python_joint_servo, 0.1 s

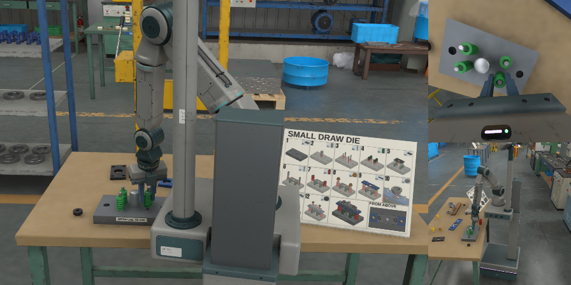R joints -71 40 -9 133 -4 -1 37, 251 337 74, 15 9 -98, 53 -85 0, 24. Torso joints 615. Base. Camera -1068 -55 809, 92 13 -37, 15 -99 3
arm.servo_j([-1.247, 0.691, -0.154, 2.325, -0.078, -0.016, 0.652])
arm.gripper.move(0.024)
torso.move(0.615)
base.move(0.000, 0.000, 0.000)

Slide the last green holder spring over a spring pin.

arm.servo_j([-1.250, 0.716, -0.153, 2.322, -0.074, -0.040, 0.654])
arm.gripper.move(0.001)
